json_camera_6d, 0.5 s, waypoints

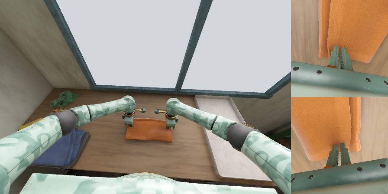R 147 195 716, 0 71 71, 6 -71 71, 8. L -96 183 728, 0 71 70, -7 70 -71, 7. Base. Head 3 50. Camera 1481, 0 -64 -77
{"right": {"position": [0.147, 0.195, 0.716], "rotation": [-0.998, -0.045, 0.046, 0.064, -0.706, 0.705], "gripper": 0.008}, "left": {"position": [-0.096, 0.183, 0.728], "rotation": [0.998, 0.049, -0.043, -0.065, 0.701, -0.710], "gripper": 0.007}, "base": [0.000, 0.000, 0.000], "head": [0.051, 0.871]}

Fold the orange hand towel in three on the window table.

{"right": {"position": [0.146, 0.189, 0.711], "rotation": [-0.998, -0.043, 0.035, 0.055, -0.675, 0.736], "gripper": 0.026}, "left": {"position": [-0.094, 0.175, 0.721], "rotation": [0.998, 0.047, -0.045, -0.065, 0.675, -0.735], "gripper": 0.024}, "base": [0.000, 0.000, 0.000], "head": [0.052, 0.871]}
